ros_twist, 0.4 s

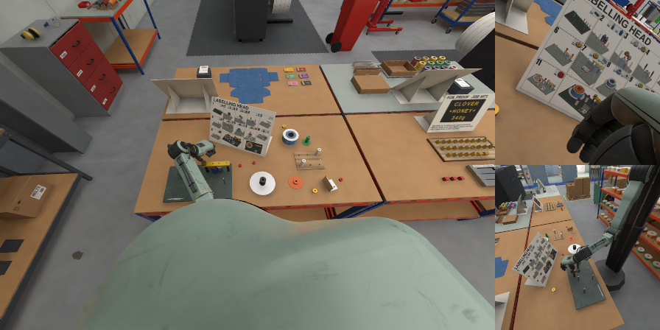R 677 -53 137, 2 -3 -100, 50 -87 4, 43, tips 29 23 149, 30 85 149, 8 85 150, -13 49 79. Base. Head -26 59. Camera 92 -28 943, 45 -23 -86, -45 -89 0

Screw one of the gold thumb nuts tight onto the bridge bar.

twist: {linear: {x: -0.049, y: -0.002, z: -0.001}, angular: {x: 0.00, y: 0.00, z: 0.00}}
gripper: {position: 0.034}
thumb: {thumb_x: -0.006, thumb_y: 0.005, thumb_z: -0.001}
index: {index_x: 0.000, index_y: 0.000, index_z: 0.000}
middle: {middle_x: 0.000, middle_y: 0.000, middle_z: 0.000}
ring: {ring_x: 0.000, ring_y: 0.000, ring_z: 0.000}
cmd_vel: {linear: {x: 0.001, y: 0.000}, angular: {z: -0.005}}
head: {pan: 0.00, tilt: 0.00}
